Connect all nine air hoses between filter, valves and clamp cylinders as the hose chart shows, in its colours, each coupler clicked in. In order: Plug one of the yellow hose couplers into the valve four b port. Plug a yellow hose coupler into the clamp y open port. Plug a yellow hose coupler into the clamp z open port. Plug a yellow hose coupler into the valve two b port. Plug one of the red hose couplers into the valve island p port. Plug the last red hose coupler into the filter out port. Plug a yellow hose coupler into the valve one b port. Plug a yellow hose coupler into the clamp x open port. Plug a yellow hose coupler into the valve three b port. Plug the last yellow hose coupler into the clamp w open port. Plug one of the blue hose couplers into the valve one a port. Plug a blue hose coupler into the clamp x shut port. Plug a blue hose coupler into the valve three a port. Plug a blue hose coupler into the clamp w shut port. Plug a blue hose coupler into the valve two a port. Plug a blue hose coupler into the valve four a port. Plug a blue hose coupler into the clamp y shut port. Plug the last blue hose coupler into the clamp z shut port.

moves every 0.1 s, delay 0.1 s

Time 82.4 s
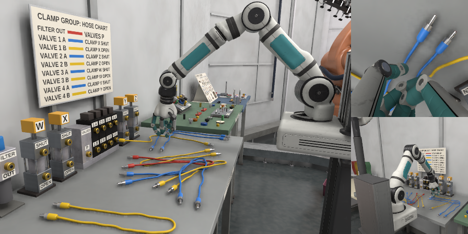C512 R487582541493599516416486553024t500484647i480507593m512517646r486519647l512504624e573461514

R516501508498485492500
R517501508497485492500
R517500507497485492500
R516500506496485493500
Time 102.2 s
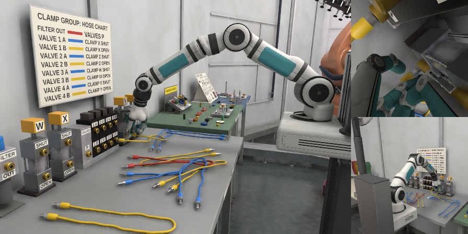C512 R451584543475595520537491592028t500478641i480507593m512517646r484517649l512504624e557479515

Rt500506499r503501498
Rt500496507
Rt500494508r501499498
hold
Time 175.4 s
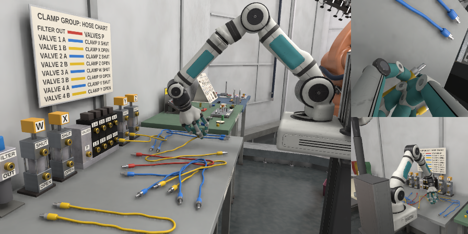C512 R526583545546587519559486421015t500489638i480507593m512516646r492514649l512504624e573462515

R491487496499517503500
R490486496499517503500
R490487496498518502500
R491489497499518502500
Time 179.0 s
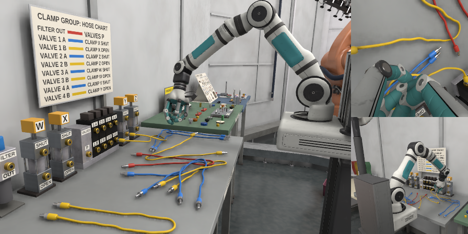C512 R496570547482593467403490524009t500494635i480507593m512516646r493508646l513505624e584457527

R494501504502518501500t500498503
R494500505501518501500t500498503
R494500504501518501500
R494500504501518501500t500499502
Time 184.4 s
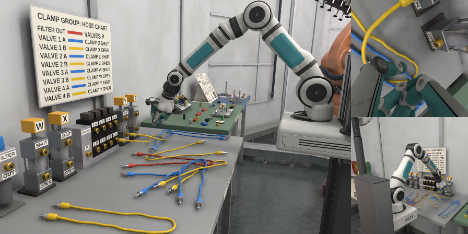C512 R478574559461589522524487596025t500480646i480507593m512516646r487518647l512504624e582455518

R536484486
R535483486
R534483485
R534483485
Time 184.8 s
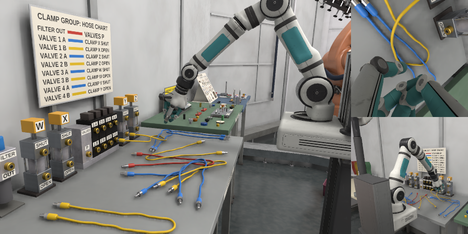C512 R493567553461589522524487596025t500480646i480507593m512516646r487518647l512504624e596447513

R533484486
R527487490
R520491493
R511496497
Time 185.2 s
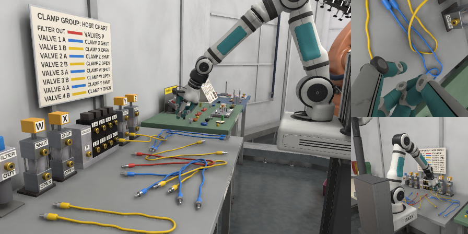C512 R506561547461589522524487596025t500480646i480507593m512516646r487518647l512504624e608442509

hold
hold
hold
R501499500
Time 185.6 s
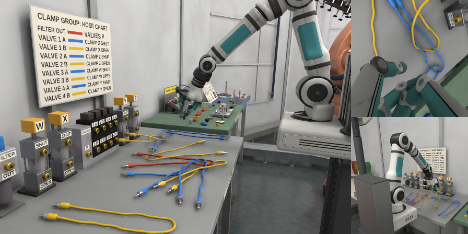C512 R507560546461590522524487596025t500480646i480507593m512516646r487518647l512504624e609442508

hold
R499499498499500501500
R497500496498500502500
R496501495498501502500
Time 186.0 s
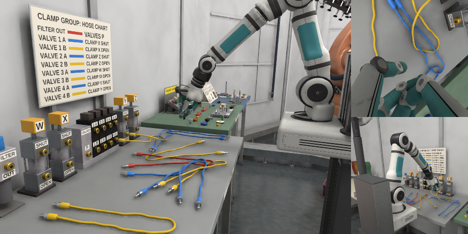C512 R506561545460589521524488596025t500480646i480507593m512516646r487518647l512504624e608442508

R495501493497501503500
R492501491496501504500
R491501490496501505500
R489501488496501506500
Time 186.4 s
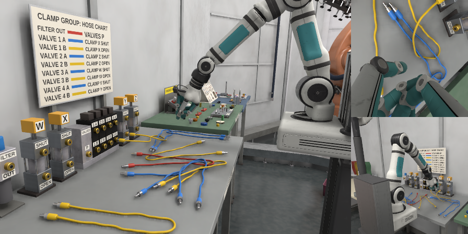C512 R502561541456588517527495596025t500480646i480507593m512516646r487518647l512504624e607443508

R488501487495502506500
R486501487494503507500
R485501487494503508500
R485500487495504508500
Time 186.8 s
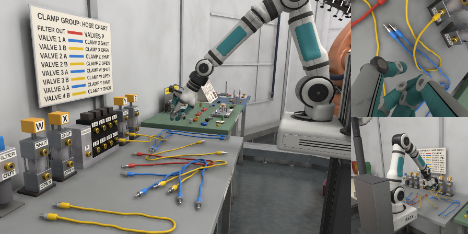C512 R495562535447584512530505595025t500480646i480507593m512516646r487518647l512504624e604444508

R485500487495505508500
R484500488495505509500
R484499490495506509500
R485500492495508509500
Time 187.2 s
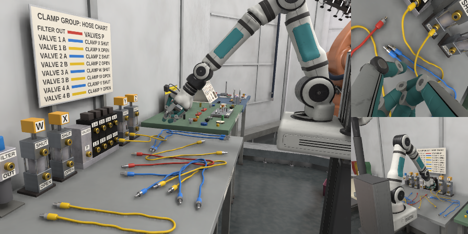C512 R488563530438578511537516591025t500480646i480507593m512516646r487518647l512504624e600445508

R486500495496509509500
R488501497497510508500
R490502499498511507500
R493503502499513507500
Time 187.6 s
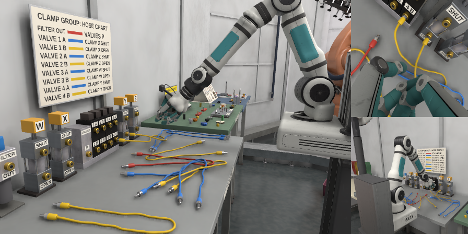C512 R481564529432571518548525584025t500480646i480507593m512516646r487518647l512504624e595447507

R496505504499514506500
R500506506500515504500
R504508509501516503500
R507509512501516502500
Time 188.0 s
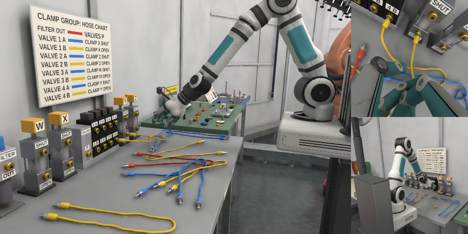C512 R481567532433566533564529571025t500480646i480507593m512516646r487518647l512504624e590449505

R509508516502518501500
R511505521502520501500
R513502525502521501500
R514498529502522500500
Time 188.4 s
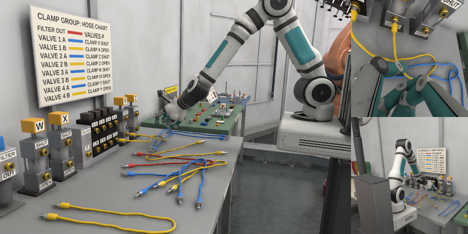C512 R485569541445564553582529550025t500480646i480507593m512516646r487518647l512504624e586451504

R515496532501523499500
R517496532500524499500
R519496529500524499500
R521498524499524498500
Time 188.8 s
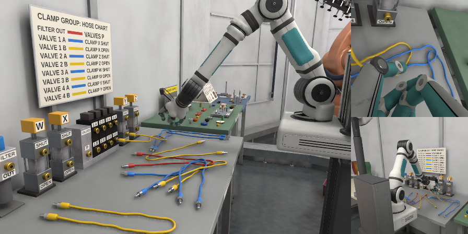C512 R493568555468565569594527519025t500480646i480507593m512516646r487518647l512504624e583453506

R523500519497523496500
R524501514496521495500
R525502510495520495500
R524503505494520494500
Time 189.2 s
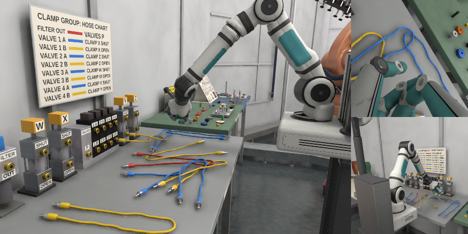C512 R504569561495570571597521485025t500480646i480507593m512516646r487518647l512504624e581455508

R522503500493518494500
R521503497493517494500
R520503494492516494500
R517503492492514495500
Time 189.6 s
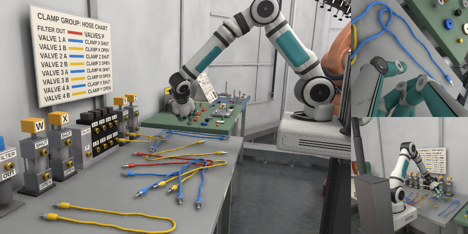C512 R513571560517576562592511462025t500480646i480507593m512516646r487518647l512504624e579456509

R515502490492512495500
R513502489492511495500
R511501488492510495500
R509500489492509496500
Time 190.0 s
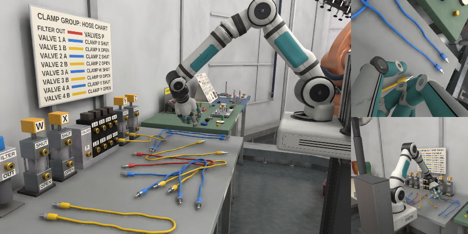C512 R519573554535582546583497444025t500480646i480507593m512516646r487518647l512504624e577458511

R508500490492508497500
R507500490493507498500
R505500491494505498500
R504499493495504498500
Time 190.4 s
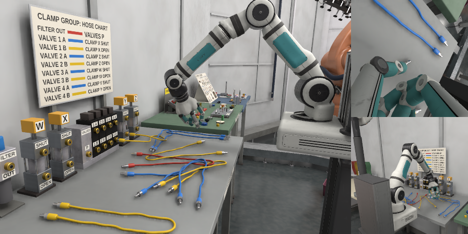C512 R522573549542584534576488436025t500480646i480507593m512516646r487518647l512504624e576459512

R503499495496503498500
R502499497498502499500
R502499498
R502499499499501500500
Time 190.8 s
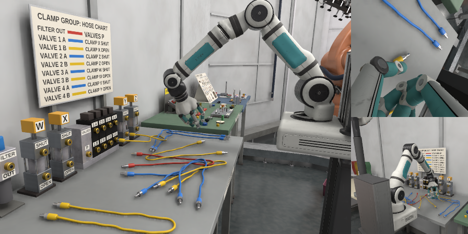C512 R523573547544585529574484434025t500480646i480507593m512516646r487518647l512504624e575459513

hold
R502499501500500500500
hold
R501500501
R501503501
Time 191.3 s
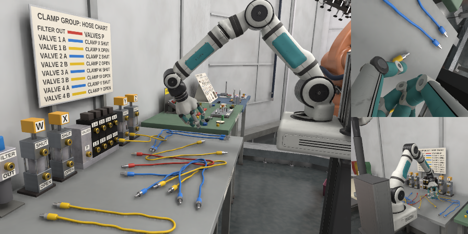C512 R523573547545585529573484434025t500480646i480507593m512516646r487518647l512504624e575459513

R502507502
R504511502
R504515502
R504517502
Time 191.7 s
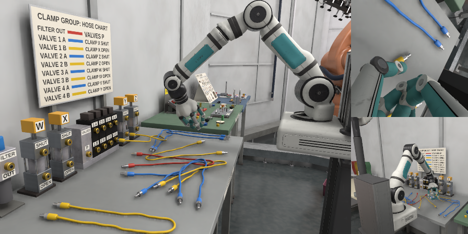C512 R523576547545585529573483434025t500480646i480507593m512516646r487518647l512504624e574460513

R504517502
R504516501
R503515501
R502512502
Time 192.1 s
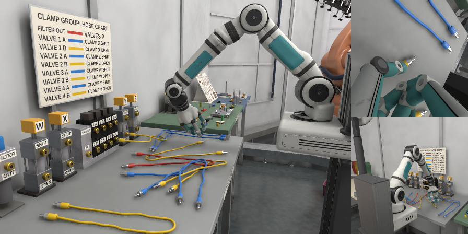C512 R525585548545585529573483434025t500480646i480507593m512516646r487518647l512504624e570464514

R502508502
hold
R502500500
hold
